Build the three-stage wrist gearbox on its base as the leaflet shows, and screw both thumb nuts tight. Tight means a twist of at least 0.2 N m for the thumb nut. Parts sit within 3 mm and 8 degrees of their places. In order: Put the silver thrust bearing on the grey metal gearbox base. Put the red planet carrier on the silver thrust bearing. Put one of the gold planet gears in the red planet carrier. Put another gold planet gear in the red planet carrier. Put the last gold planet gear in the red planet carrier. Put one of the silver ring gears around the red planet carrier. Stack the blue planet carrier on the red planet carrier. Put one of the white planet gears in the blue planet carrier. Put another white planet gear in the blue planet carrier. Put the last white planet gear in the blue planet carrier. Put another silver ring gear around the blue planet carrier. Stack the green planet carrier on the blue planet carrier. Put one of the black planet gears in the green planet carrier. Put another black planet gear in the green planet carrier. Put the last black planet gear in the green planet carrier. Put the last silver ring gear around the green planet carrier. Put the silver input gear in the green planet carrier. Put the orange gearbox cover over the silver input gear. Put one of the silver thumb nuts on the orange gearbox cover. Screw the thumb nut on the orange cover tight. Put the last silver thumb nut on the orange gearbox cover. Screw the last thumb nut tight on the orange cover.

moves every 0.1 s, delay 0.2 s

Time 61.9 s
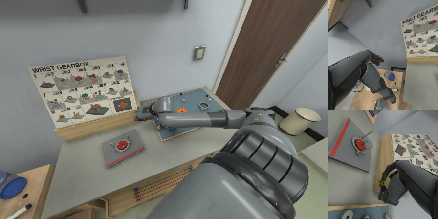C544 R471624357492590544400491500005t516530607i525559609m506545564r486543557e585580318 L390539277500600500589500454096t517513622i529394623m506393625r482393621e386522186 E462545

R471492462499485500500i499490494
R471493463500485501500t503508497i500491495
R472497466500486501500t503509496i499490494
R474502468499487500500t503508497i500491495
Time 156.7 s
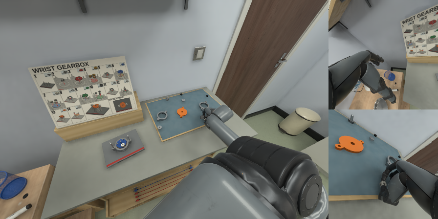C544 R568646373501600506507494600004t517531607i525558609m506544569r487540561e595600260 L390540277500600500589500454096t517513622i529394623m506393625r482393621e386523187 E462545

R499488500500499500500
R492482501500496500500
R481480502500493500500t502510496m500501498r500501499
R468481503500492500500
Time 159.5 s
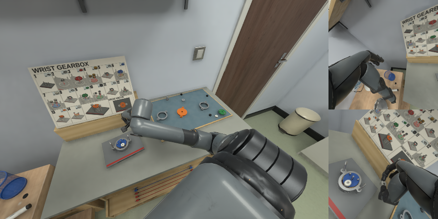C544 R453620339497600505425494566004t517531607i525558609m506545564r487542557e556610310 L390539277500600500589500454096t517513622i529394623m506393625r482393621e386523187 E462545

R489519489500494501500
R496523496500496500500e506500497
R499522499
R500516500
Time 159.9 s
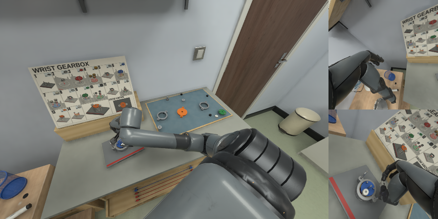C544 R444625330496600505418494557004t517531607i525558609m506545564r487542557e550611309 L390539278500600500589500454096t517513622i529394623m506393625r482393621e386523187 E462545

R500508500
hold
hold
hold
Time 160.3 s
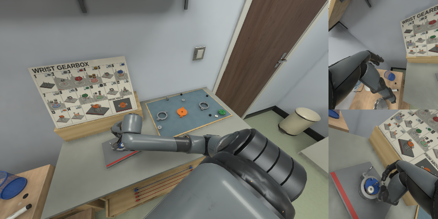C544 R443632330496600505417494556004t517531607i525558609m506545564r487542557e552612308 L390540277500600500589500454096t517513622i529394623m506393625r482393621e386523187 E462545

R501501500
R501502501
R500504501
R500504500
R500504500
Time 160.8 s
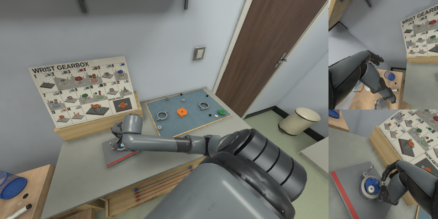C544 R444632330496600504417494556004t517531607i525558609m506545564r487542557e552612308 L390540277500600500589500454096t517513622i529394623m506393625r482393621e386523187 E462545

R500504500
R500504500
R500503500
R501502500
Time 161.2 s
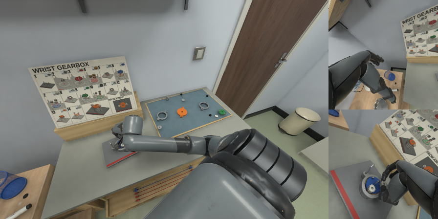C544 R444634330496600504417494556004t517531607i525558609m506545564r487542557e553612307 L390540277500600500589500454096t517513622i529394623m506393625r482393621e386523187 E462545

R501502500
R500503500
R500504500
R500500500
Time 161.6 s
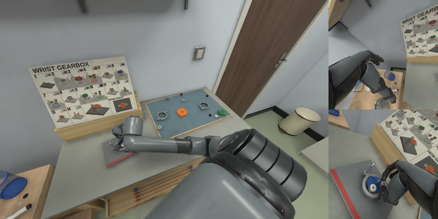C544 R444635330496600505417494556004t517531607i525558609m506545564r487542557e553612307 L390540277500600500589500454096t517513622i529394623m506393625r482393621e386523187 E462545

hold
Rt503509497i499490495r500501500
hold
hold
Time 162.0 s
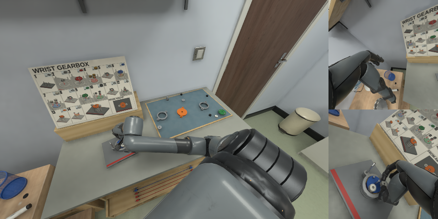C544 R444636330496600504417494556004t516531607i525558609m506545564r487542557e553612307 L390540277500600500589500454096t517513622i529394623m506393625r482393621e386523187 E462545

hold
hold
hold
R500500499
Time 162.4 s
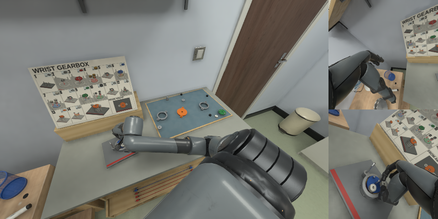C544 R444636330496600505417494556004t517531607i525558609m506545564r486543557e553612307 L390540277500600500589500454096t517513622i529394623m506393625r482393621e386523187 E462545

R499500498
R499501499
R499501501
R500501502
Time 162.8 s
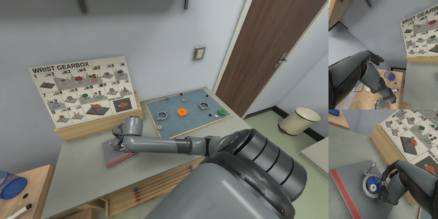C544 R443635330496600505417494556004t517531607i525558609m506545564r486543557e553612307 L390540277500600500589500454096t517513622i529394623m506393625r482393621e386523187 E462545

hold
R501501502
R502500501t502507497i499492495
R502500499t502504499i500495497m500500499
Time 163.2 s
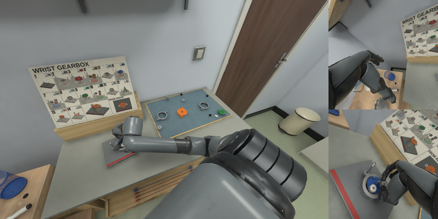C544 R443636330496600504417494556004t517531607i525558609m506545564r486543557e553612307 L390540277500600500589500454096t517513622i529394623m506393625r482393621e386523187 E462545

hold
R501501498
R500501498
R498501499m500500501
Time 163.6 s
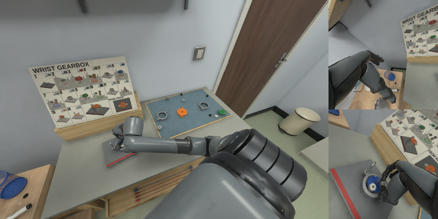C544 R444636330496600505417494556004t518530608i525558609m506545563r486543557e553612307 L390540277500600500589500454096t517513622i529394623m506393625r482393621e386523187 E462545

hold
hold
hold
R500501500
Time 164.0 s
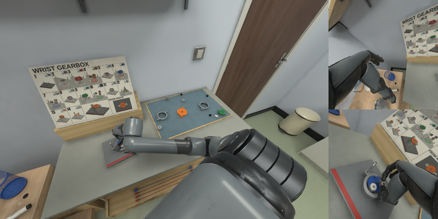C544 R443636330496600505417494556004t518530608i525558609m506545564r486543557e553612307 L390540277500600500589500454096t517513622i529394623m506393625r482393621e386523187 E462545

R500502500
R501503501
hold
hold
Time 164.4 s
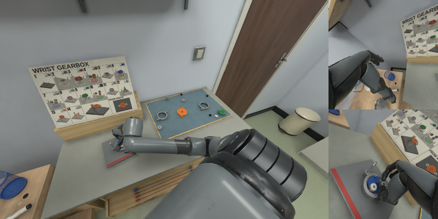C544 R443637330496600505417494556004t518530608i525558609m506545564r486543557e553612306 L390540277500600500589500454096t517513622i529394623m506393625r482393621e386523187 E462545

R500500500t500504499i500496498
Rt500502499i500498499
Rt500499500i500501500
hold
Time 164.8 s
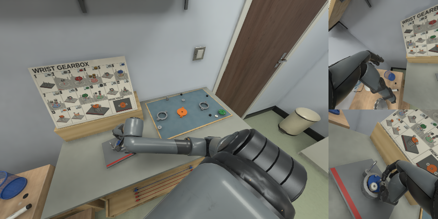C544 R444637330496600505417494556004t518530608i525558609m506545564r486543557e553612306 L390540277500600500589500454096t517513622i529394623m506393625r482393621e386523187 E462545

Rt500498500i500502500
Rt500497500i500502500
Rt500495501i500504500
Rt500497500i501506500m500499505r500498504
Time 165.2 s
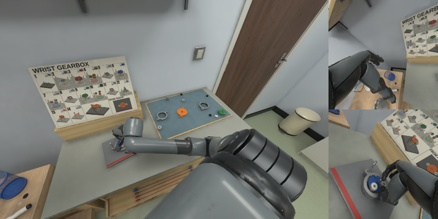C544 R444637330496600505417494556006t518529608i525559609m506545564r486543557e553612306 L390540277500600500589500454096t517513622i529394623m506393625r482393621e386523187 E462545

Rt499500500m500500506r500497506
Rm500500506r500497507
Rm500500506r500499506
R500492500m500499505r500500504
